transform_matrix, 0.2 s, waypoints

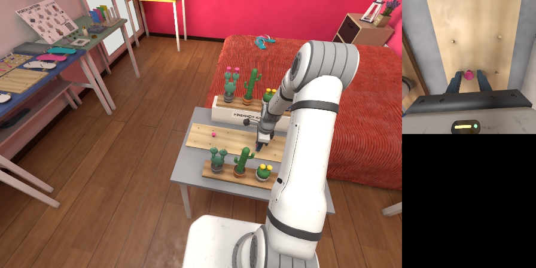R 563 -38 29, -1 -1 -100, 100 -5 -1, 37. Base. Camera -2 162 751, 63 10 -77, 16 -99 0
matrix: 0.048 0.999 -0.013 0.563 0.999 -0.048 -0.006 -0.038 -0.006 -0.013 -1.000 0.029; gripper: 0.037
base: 0.000 0.000 0.000

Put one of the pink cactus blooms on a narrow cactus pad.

matrix: 0.048 0.999 0.002 0.564 0.999 -0.048 -0.004 -0.037 -0.004 0.002 -1.000 0.029; gripper: 0.032
base: 0.001 0.000 0.001
